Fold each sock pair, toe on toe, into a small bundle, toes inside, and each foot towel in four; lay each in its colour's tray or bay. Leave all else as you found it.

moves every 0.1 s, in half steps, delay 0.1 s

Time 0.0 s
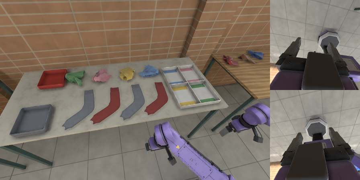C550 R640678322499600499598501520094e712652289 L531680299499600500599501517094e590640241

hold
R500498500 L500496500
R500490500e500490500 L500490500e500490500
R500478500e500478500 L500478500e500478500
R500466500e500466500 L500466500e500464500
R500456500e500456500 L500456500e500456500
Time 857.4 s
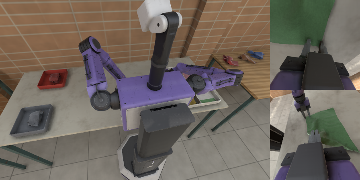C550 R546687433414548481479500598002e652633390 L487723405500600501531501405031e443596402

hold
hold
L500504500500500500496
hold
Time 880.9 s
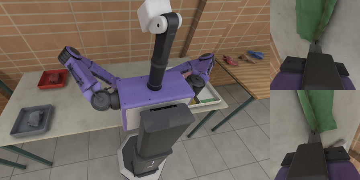C550 R545717446492589545482454587002e626632427 L465717431490588547515548413003e417605391

R503512492
L501506497
hold
hold
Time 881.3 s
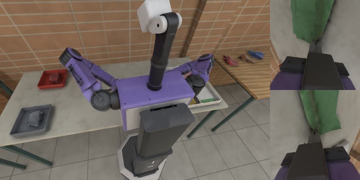C550 R545719445492589545482454587002e625633428 L466719430490588547515548413003e417607392

R500500500500500500515 L500500500502500499515
R500498500500500500507 L500500500500500500507
hold
hold
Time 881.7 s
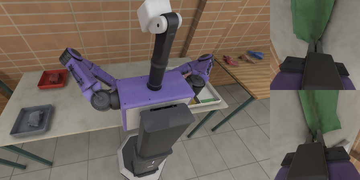C550 R545719445492589545482454587009e625633428 L466719429490588547515548413009e417607392

hold
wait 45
R500500500500500500508 L500500500502500499508
hold
hold
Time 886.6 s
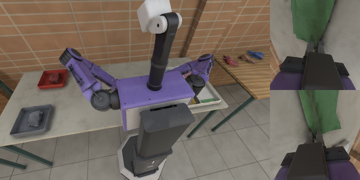C550 R545719445492589545482454587017e625633428 L466719430490588547515548414017e417607392

R501496497 L501494497
R501490493 L501488493
R501480487 L504478488
R503470481 L506470482
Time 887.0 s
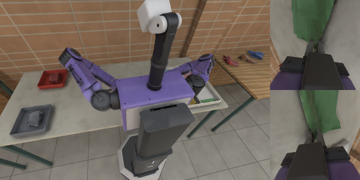C550 R545718444492589545482454587017e626632427 L466718429491587548515549414017e417606391

R503462481 L505466481
R503462481500500500504 L503464481498500501505
R502466488496506502500e510492494 L502468488494500500500
R498474494493516503506 L503474501488500498505
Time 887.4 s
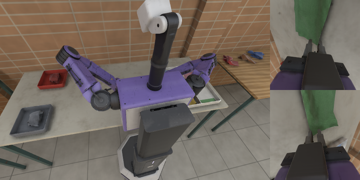C550 R546712441491589545482454587021e628630426 L467712426491588547515548414022e416602389

R494476502487526505500 L506478519484500498500
R490478506485530506504 L508482536481500497504
R486476512485530506500 L512482545481500495500
R484478513485530506503 L515484552481500495505
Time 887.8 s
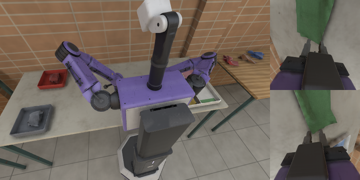C550 R545707442495592538499461592029e626627427 L468708430492593537516538409031e420595388

R483478516485530506500 L515484552481500495500
R479480517483532507504 L517488551481500495500e519502516
R478480520483530507500 L517494547481500495500
R478482520483530507504 L516504543483502496504
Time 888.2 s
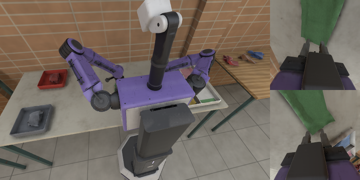C550 R542704444498595531515470594036e623625429 L470706438494596527516528405036e423593390

R477480523485530506500 L513512542483502496500
R477482523485530506503 L511522543485500495500
R476482521485530506500e475492512 L511528543485500495500
R477484518485530506504e479496511 L510532541486500497504
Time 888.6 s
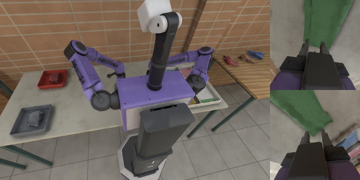C550 R538700448499597522534479592043e619622431 L472709446497598517516518403040e426598394

R478486515485530506500 L510532539484500498500
R481488517485530506504 L510530535484500498500
R485490515485532506500 L508526531486500497500
R486492512485530506500 L506522526486500497500
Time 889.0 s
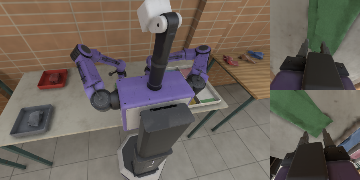C550 R534698451499599514551489585051e615621433 L474714452498600507517508402044e429606400

R490494506487524505500 L502516516488500496500
L501508508493500499505
hold
L500498500502500499497
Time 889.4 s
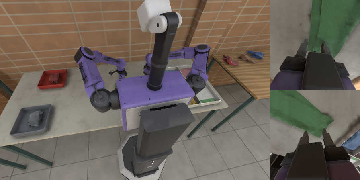C550 R532697453498600507562496579051e613620434 L475717455500600501517501401049e431612403

hold
L500500500
hold
hold
hold
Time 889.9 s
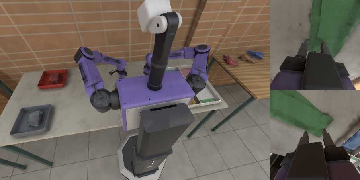C550 R533697453498600507562496579051e613620434 L475717455500600502517502401046e430612403

L500504496498500501504
L501510493496500500500
L501516491493500499500
L501518491
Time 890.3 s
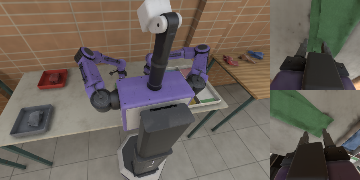C550 R533697453498600507562496579051e613620434 L475718455500600500517500401050e431612403

L501520493
L501520497
L500516500500500500503
L500514500
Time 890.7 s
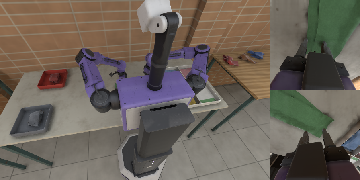C550 R533697453498600507562496579051e613620434 L475721454501600498517498401052e431615404

L499508498500500500495
L501504497
hold
hold
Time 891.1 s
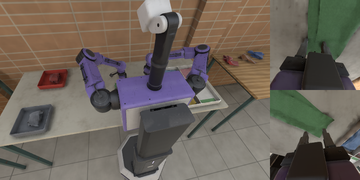C550 R533697453498600507562496579051e613620434 L475722454500600499517499401048e432615405

hold
L500502500498500501495
hold
hold
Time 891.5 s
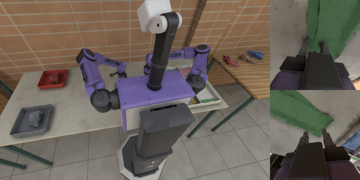C550 R533697453498600507562496579051e613620434 L475722454500600498517498401043e432615405

hold
L500502500499500498497
L501504502
L500504504500500500496
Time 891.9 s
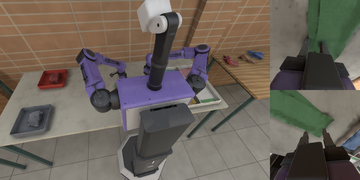C550 R533697453498600507562496579051e613620434 L475722454500600498517498401040e432615405

L499504507500500500500
L499504507500500500497e499512503
L499502507
L499502507500500500496
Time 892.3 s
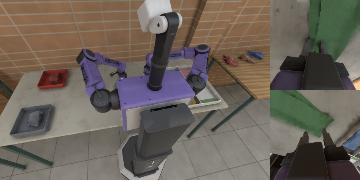C550 R533697452498600507562496579051e613620434 L475722455500600498517498401033e431617405

L499502507
hold
L499502503
hold
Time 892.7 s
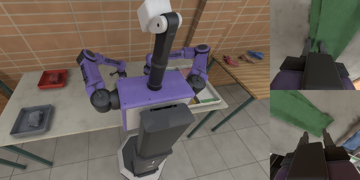C550 R533697453498600507562496579051e613620434 L475722456500600498517498401029e432617405

L498502501500500500496
hold
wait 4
R494500500500508500500 L498492501500500500504
R487502499498514501505 L496482502
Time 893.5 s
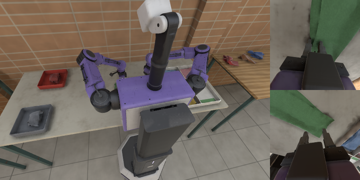C550 R533697453498600507562496579051e613620434 L475722456500600498517498401025e432617405

R480502498498518501500 L496472502500500500497
R475504497498518501500e472502511 L498468501
R473504498498518501500e472504511 L499464498
R471504499498520501500 L498462494
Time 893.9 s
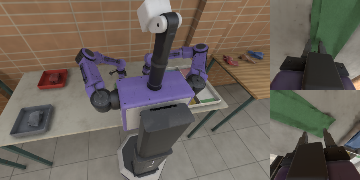C550 R530698452498600506569497573056e610619435 L474719456500600499517499401026e431614404

R471504497498520501500 L493462494500498500500
R471504497498520501500 L487462490503498501504
R468504496498518501500 L478462488504496500500
R466504497496518502500 L471460482506496500500
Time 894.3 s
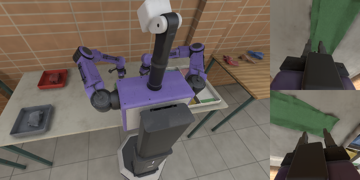C550 R525698452499600505577498564056e605619437 L473712455500600499517499402030e429610402

R464504496496518502500 L462458475507496501500e458468461
R463506494498518501505e465506510 L455456469505498502504
R465506493498518501500e464504508 L446456464505498502500
R467506494498520501500e468504507 L441458462504498500500
